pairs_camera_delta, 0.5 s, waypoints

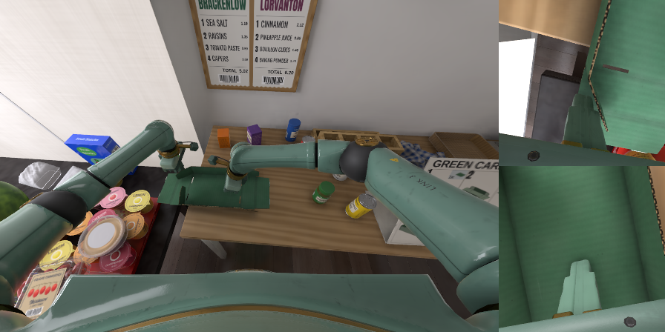R -87 85 645, -35 53 77, 4 -81 58, 0. L -276 20 683, 0 58 81, -5 81 -58, 0. Base. Head 0 54. Camera 590, 0 -58 -81

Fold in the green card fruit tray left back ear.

R: position x=+1 y=+5 z=+6 rotation rx=-0.2 ry=+0.3 rz=-0.2 grip=+1 | L: position x=+32 y=+28 z=-19 rotation rx=-0.3 ry=+0.1 rz=+0.0 | base forward=+0 left=+0 turn_left=+0.0
